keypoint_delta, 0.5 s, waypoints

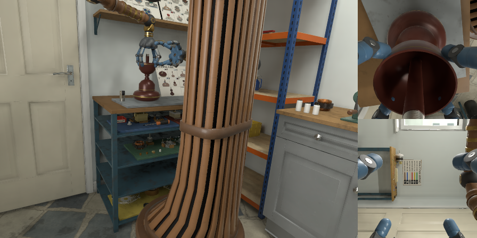R -104 -65 1396, -69 0 -73, -51 -71 48, 140, tips 0 -80 179, 80 0 179, 0 80 179, -80 0 179. L -214 7 1557, -1 100 0, 91 1 -42, 108, tips 0 60 179, 64 -1 179, 0 -67 179, -64 -1 178. Base. Camera 1123, 1 24 97, 100 -6 0

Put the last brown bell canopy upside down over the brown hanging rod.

R500500500502503498498497502t500500500i500500500m500500500r500500500 L500509501487500505515500493t500495499i488499498m500513498r514497497 B500500500
